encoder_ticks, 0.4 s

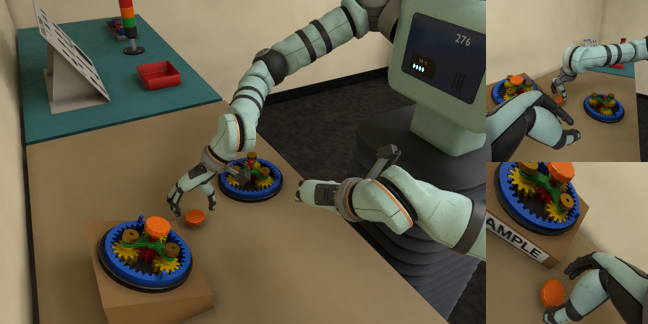R joints 60 26 -58 74 53 -91 99, 596 -101 46, 0 -1 -100, 97 -26 0, 60, tips 13 3 105, 18 75 105, 4 76 105. L joints 44 56 -45 109 111 -55 37, 421 78 159, -40 -56 -73, -81 58 0, 3, tips 12 -28 104, 13 -51 106, 5 -37 62. Torso joints 333. Base. Camera 765 490 620, -35 -72 -60, -90 44 0
2731,2345,1388,2885,2653,1018,3178,60,13,3,105,18,75,105,4,76,105,2553,2684,1536,3288,3307,1424,2473,3,12,-28,104,13,-51,106,5,-37,62,333,0,0,2048

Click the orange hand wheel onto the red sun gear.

2718,2339,1381,2864,2627,1052,3175,59,13,4,105,18,73,105,4,74,105,2552,2684,1536,3288,3307,1424,2472,3,12,-28,104,13,-51,105,6,-37,62,333,0,0,2048
